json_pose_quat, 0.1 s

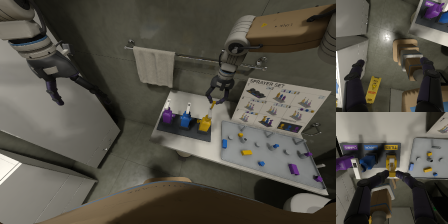R 473 -252 264, -3 -2 -100, -32 -95 3, 10, tips 0 -13 146, 0 14 146. L 343 257 426, 0 0 -100, 0 -100 0, 126, tips 0 75 146, 0 -74 147. Base. Camera 92 -2 686, 61 -2 -79, -3 -100 0
{"right": {"position": [0.473, -0.252, 0.264], "rotation": [0.010, 0.986, -0.164, -0.016], "gripper": 0.010, "thumb": [0.000, -0.013, 0.146], "index": [0.000, 0.014, 0.146]}, "left": {"position": [0.343, 0.257, 0.426], "rotation": [0.001, -1.000, 0.000, 0.001], "gripper": 0.126, "thumb": [0.000, 0.075, 0.146], "index": [0.000, -0.074, 0.147]}, "base": [0.000, 0.000, 0.000]}

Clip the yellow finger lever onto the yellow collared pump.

{"right": {"position": [0.473, -0.252, 0.251], "rotation": [0.010, 0.987, -0.163, -0.013], "gripper": 0.000, "thumb": [0.000, 0.003, 0.139], "index": [0.000, -0.011, 0.135]}, "left": {"position": [0.342, 0.257, 0.426], "rotation": [0.001, -1.000, 0.000, 0.000]}}
